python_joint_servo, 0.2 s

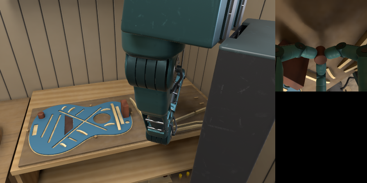R joints 76 18 105 27 -93 144, 232 -404 52, 0 0 -100, -86 51 0, 16, tips 0 -17 136, 13 8 136, -14 8 136. Torso joints 696. Base. Camera -124 366 665, 47 -71 -52, -83 -56 0
arm.servo_j([1.326, 0.322, 1.836, 0.470, -1.618, 2.509])
arm.gripper.move(0.016)
arm.move_thumb(0.000, -0.017, 0.136)
arm.move_index(0.013, 0.008, 0.136)
arm.move_middle(-0.014, 0.008, 0.136)
torso.move(0.696)
base.move(0.000, 0.000, 0.000)

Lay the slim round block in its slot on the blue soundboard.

arm.servo_j([1.331, 0.307, 1.967, 0.483, -1.709, 2.544])
arm.gripper.move(0.001)
arm.move_thumb(0.000, -0.012, 0.132)
arm.move_index(0.006, 0.003, 0.130)
arm.move_middle(-0.006, 0.003, 0.131)
